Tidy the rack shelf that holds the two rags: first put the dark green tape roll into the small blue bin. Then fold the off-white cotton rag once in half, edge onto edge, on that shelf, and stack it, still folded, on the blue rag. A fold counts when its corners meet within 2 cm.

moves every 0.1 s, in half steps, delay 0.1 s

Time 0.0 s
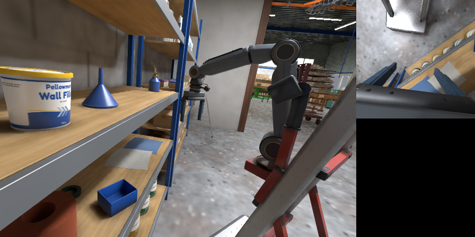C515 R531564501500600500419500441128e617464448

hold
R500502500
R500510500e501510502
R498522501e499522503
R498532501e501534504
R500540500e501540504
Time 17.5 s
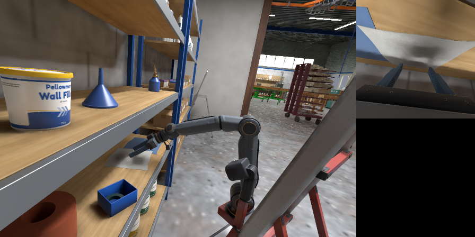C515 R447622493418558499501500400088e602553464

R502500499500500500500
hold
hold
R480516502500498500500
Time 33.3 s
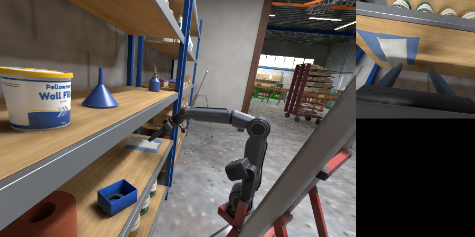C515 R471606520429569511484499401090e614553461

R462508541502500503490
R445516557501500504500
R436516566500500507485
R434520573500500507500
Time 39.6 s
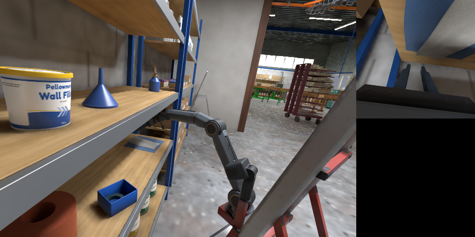C515 R437613575420559513484499401045e574566495

R558486409499500491510
R559488406499500491500
R560488407497500492510
R557488407497500492500
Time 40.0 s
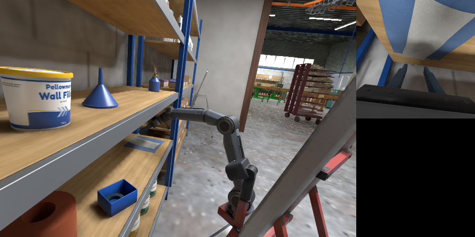C515 R449610556423562513484500401065e588558480

R557488407499498491510
R559488406499498491500
R558488409497500492509
R558488409497500492500
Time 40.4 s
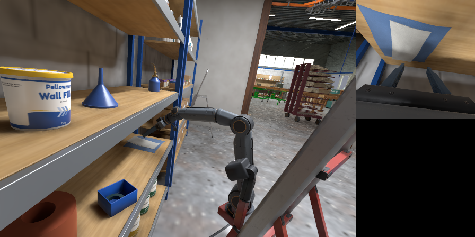C515 R461608536426566512484500401084e603554468

R552490418497498492505
R542492434498498494500
R525496459
R511498480
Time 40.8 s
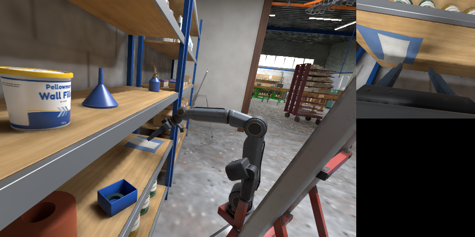C515 R471606521428569512484500401090e614553461

hold
hold
R501498502
hold
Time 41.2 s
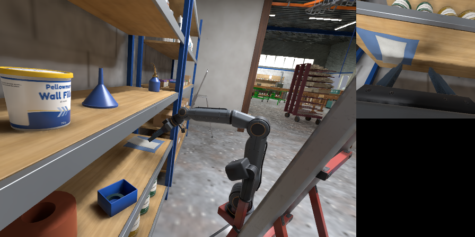C515 R471606520429569511484500401090e614553461

hold
R500498500
hold
hold
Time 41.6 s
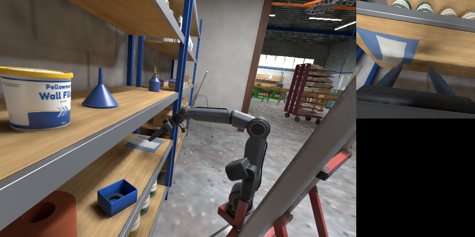C515 R471605520429569511484500401090e614553461

hold
hold
hold
hold
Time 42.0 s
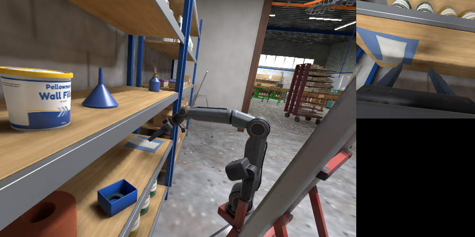C515 R471605520429569511484500401090e614553461

hold
hold
hold
